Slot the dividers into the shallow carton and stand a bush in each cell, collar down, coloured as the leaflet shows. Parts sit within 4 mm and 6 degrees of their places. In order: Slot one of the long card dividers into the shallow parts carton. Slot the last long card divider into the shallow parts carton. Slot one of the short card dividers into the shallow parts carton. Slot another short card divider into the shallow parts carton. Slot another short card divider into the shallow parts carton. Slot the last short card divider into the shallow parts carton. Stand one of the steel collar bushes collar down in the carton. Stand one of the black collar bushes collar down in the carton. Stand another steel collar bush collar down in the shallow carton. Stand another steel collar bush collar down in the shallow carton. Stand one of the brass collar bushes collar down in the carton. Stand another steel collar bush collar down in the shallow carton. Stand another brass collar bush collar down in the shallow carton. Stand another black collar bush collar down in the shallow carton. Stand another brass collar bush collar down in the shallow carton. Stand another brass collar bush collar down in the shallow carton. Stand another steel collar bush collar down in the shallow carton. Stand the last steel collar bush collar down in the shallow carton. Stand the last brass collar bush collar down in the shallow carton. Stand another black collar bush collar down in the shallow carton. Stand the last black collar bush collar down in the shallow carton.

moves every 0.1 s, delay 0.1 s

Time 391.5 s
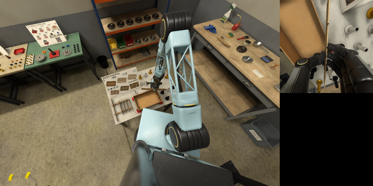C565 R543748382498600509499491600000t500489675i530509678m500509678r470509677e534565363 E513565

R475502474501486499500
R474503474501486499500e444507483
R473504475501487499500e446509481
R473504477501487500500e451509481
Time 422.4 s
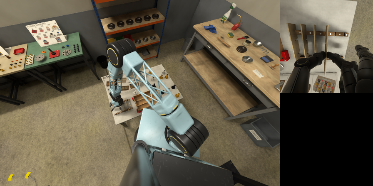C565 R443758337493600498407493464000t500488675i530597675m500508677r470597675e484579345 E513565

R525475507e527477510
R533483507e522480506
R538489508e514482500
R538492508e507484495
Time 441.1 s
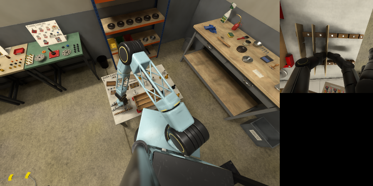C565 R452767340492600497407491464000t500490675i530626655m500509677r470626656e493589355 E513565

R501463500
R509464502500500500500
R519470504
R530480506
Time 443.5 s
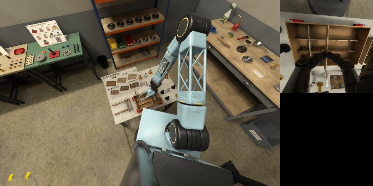C565 R534751361490599497407490464000t500490675i530626655m500509677r470626656e567570368 E513565

hold
R500500500500500500500
hold
R500500500
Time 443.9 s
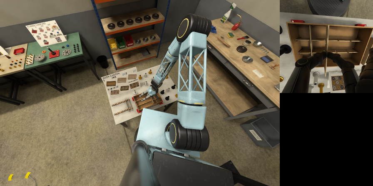C565 R535751361490599496407489465000t500490675i530626655m500509677r470626656e568570368 E513565

R499502499
R499505499
R501506499
R501506500
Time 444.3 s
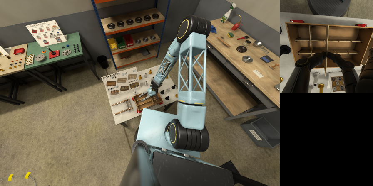C565 R535753360490599496407489464000t500490675i530626655m500509677r470626656e569572369 E513565

R500506500
R500506500
hold
hold
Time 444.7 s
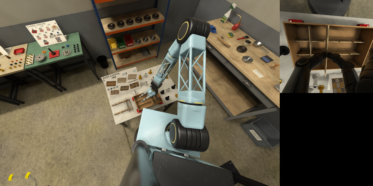C565 R535756360490599496407489465000t500490675i530626655m500509677r470626656e570574370 E513565

R500500500
hold
hold
R500502500
R500506499
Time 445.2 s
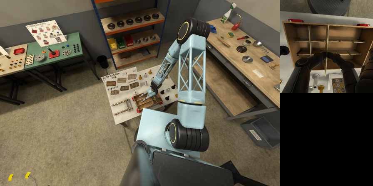C565 R535756360490599496407489464000t500490675i530626655m500509677r470626656e570575370 E513565

R500510499
R501512499
R500512499
R500511500
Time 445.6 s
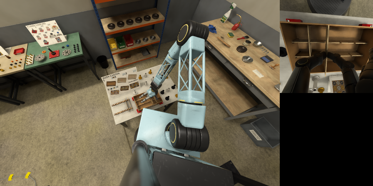C565 R535760360490599496407489465000t500490675i530626655m500509677r470626656e572580372 E513565

R500512500
R500512500
R500512499
R500511500e503513503
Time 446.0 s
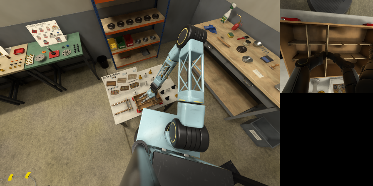C565 R535765360490599496407489464000t500490675i530626655m500509677r470626656e574586373 E513565

R501511501e502512503
R500511500e503513503
R500509500e503510503
R500506500e502507502
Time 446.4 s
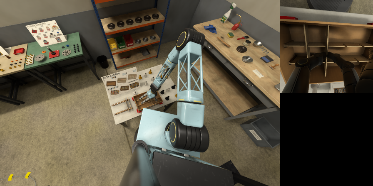C565 R535770360490599496407489464000t500490675i530626655m500509677r470626656e575591375 E513565

Re501503501
hold
hold
hold
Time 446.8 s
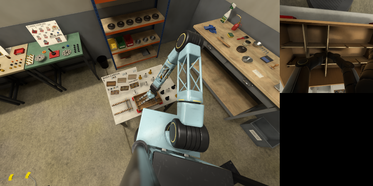C565 R535772360490599496407489464000t500489675i530626655m500510677r470626656e575593375 E513565

Rt500519490m500470483
Rt500507497m500489495
Rt500499500m500500501
Rm500501500
Rt500499500
Rm500500499
Rt500497499m500502499
Rt500493500i500500501m500505500
Rt500491500i500499501m500507500r500499501
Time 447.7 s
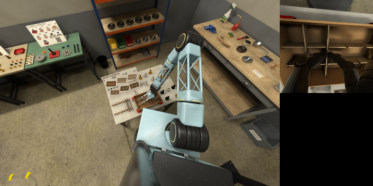C565 R535772360490599496407489464004t500486675i530626655m500513677r470626656e575593375 E513565

Rt500494501m500504501
hold
Ri500500501
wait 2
R500489500
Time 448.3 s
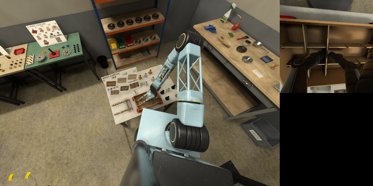C565 R535772360490599496407489464015t500480676i530625656m500518678r470625657e575593375 E513565

R500478500
R499467499
R494463498
R481468496e470465489
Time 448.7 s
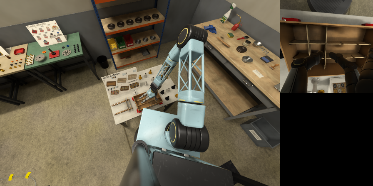C565 R534759360490599497407489465015t500480676i530625657m500518678r470625657e572579371 E513565

R467478492e461476492
R459488490
R457494490500500499500
R458497489
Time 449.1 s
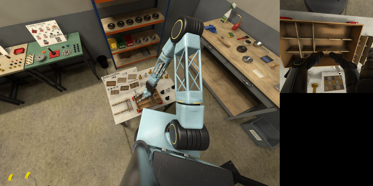C565 R518752357490599497407490465015t500480676i530625657m500518678r470625657e556572369 E513565

R457498489
R456498489e458500495
R455499489
R454501489
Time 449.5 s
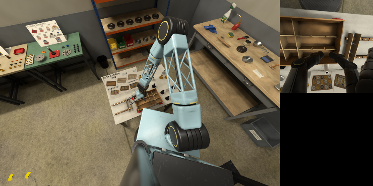C565 R499751352491600497407490465015t500480676i530625657m500518678r470625657e538572367 E513565

R455502489
R456502489500499500500
R456503488e453502486
R456506489
